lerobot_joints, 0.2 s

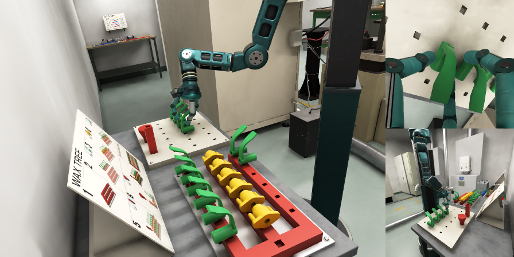R joints -18 12 89 39 -104 66, 434 195 941, 23 12 -96, 71 -70 8, 48, tips 0 -32 153, 28 16 152, -28 16 153. Torso joints 843. Base. Camera -58 1035 1369, 43 -78 -44, -90 -43 -13
{"j1.pos": -18.4, "j2.pos": 12.1, "j3.pos": 89.3, "j4.pos": 38.6, "j5.pos": -104.2, "j6.pos": 66.2, "grip.pos": 33, "thumb_x.pos": 0.0, "thumb_y.pos": -31.9, "thumb_z.pos": 152.6, "index_x.pos": 28.3, "index_y.pos": 16.3, "index_z.pos": 152.4, "middle_x.pos": -28.2, "middle_y.pos": 16.3, "middle_z.pos": 152.5, "t1.pos": 843.3, "forward.pos": 0.0, "left.pos": 0.0, "turn_left.pos": 0.0}

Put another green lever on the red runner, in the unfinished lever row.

{"j1.pos": -18.9, "j2.pos": 15.3, "j3.pos": 83.1, "j4.pos": 38.1, "j5.pos": -105.5, "j6.pos": 67.6, "grip.pos": 32, "thumb_x.pos": 0.0, "thumb_y.pos": -31.8, "thumb_z.pos": 152.6, "index_x.pos": 28.0, "index_y.pos": 16.3, "index_z.pos": 152.3, "middle_x.pos": -27.9, "middle_y.pos": 16.3, "middle_z.pos": 152.5, "t1.pos": 843.3, "forward.pos": -0.2, "left.pos": 0.0, "turn_left.pos": 0.0}
